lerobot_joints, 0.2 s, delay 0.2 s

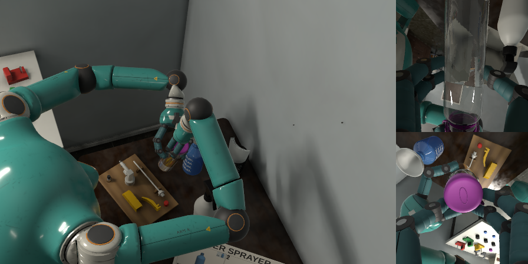R joints 94 48 -48 105 96 -97 -125, 446 -38 1028, 0 26 -97, -92 -39 -10, 34, tips 0 -25 144, 12 32 146, -12 19 146. L joints 76 35 -44 75 -63 89 23, 449 -19 933, -51 -66 -56, 84 -52 -14, 47, tips 0 35 146, 12 -30 146, -12 -28 146. Torso joints 446. Base. Camera -138 -643 2300, 42 39 -82, 78 -62 11
{"right_j1.pos": 94.0, "right_j2.pos": 47.6, "right_j3.pos": -47.9, "right_j4.pos": 105.3, "right_j5.pos": 95.9, "right_j6.pos": -96.5, "right_j7.pos": -125.3, "right_grip.pos": 27, "right_thumb_x.pos": 0.0, "right_thumb_y.pos": -25.2, "right_thumb_z.pos": 144.1, "right_index_x.pos": 11.5, "right_index_y.pos": 32.3, "right_index_z.pos": 146.0, "right_middle_x.pos": -11.5, "right_middle_y.pos": 19.2, "right_middle_z.pos": 146.2, "left_j1.pos": 75.5, "left_j2.pos": 34.7, "left_j3.pos": -44.3, "left_j4.pos": 75.4, "left_j5.pos": -62.8, "left_j6.pos": 88.6, "left_j7.pos": 23.0, "left_grip.pos": 37, "left_thumb_x.pos": 0.0, "left_thumb_y.pos": 35.2, "left_thumb_z.pos": 145.7, "left_index_x.pos": 11.5, "left_index_y.pos": -29.6, "left_index_z.pos": 145.8, "left_middle_x.pos": -11.5, "left_middle_y.pos": -27.9, "left_middle_z.pos": 146.4, "t1.pos": 445.6, "forward.pos": 0.0, "left.pos": 0.0, "turn_left.pos": 0.0}

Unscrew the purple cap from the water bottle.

{"right_j1.pos": 93.9, "right_j2.pos": 47.7, "right_j3.pos": -48.0, "right_j4.pos": 105.3, "right_j5.pos": 95.7, "right_j6.pos": -96.6, "right_j7.pos": -125.0, "right_grip.pos": 26, "right_thumb_x.pos": 0.0, "right_thumb_y.pos": -26.3, "right_thumb_z.pos": 144.1, "right_index_x.pos": 11.5, "right_index_y.pos": 32.3, "right_index_z.pos": 146.0, "right_middle_x.pos": -11.5, "right_middle_y.pos": 19.3, "right_middle_z.pos": 146.2, "left_j1.pos": 75.4, "left_j2.pos": 34.9, "left_j3.pos": -44.1, "left_j4.pos": 75.6, "left_j5.pos": -62.7, "left_j6.pos": 88.6, "left_j7.pos": 22.6, "left_grip.pos": 25, "left_thumb_x.pos": 0.0, "left_thumb_y.pos": 1.1, "left_thumb_z.pos": 134.3, "left_index_x.pos": 11.5, "left_index_y.pos": -5.3, "left_index_z.pos": 139.4, "left_middle_x.pos": -11.5, "left_middle_y.pos": -3.8, "left_middle_z.pos": 137.4, "t1.pos": 445.7, "forward.pos": 0.0, "left.pos": -0.2, "turn_left.pos": 0.0}
